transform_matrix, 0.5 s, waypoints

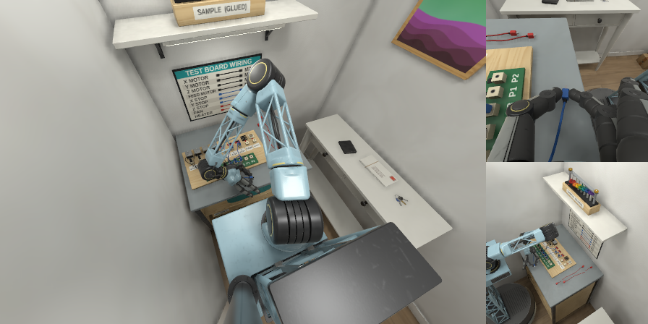R 394 -20 54, -13 -77 -62, -99 17 0, 9, tips 0 -20 176, 30 104 173, 0 12 178, -30 98 175. Base. Camera 4 178 908, 50 -20 -84, -37 -93 0
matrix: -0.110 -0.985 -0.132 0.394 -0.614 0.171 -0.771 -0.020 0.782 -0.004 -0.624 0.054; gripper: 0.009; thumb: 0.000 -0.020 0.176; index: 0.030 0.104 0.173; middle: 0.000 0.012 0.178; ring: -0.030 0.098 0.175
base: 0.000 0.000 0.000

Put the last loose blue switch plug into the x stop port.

matrix: -0.100 -0.988 -0.119 0.395 -0.632 0.156 -0.759 -0.024 0.768 -0.001 -0.640 0.059; gripper: 0.001; thumb: 0.000 -0.013 0.174; index: 0.030 0.108 0.170; middle: 0.000 0.000 0.173; ring: -0.030 0.096 0.176
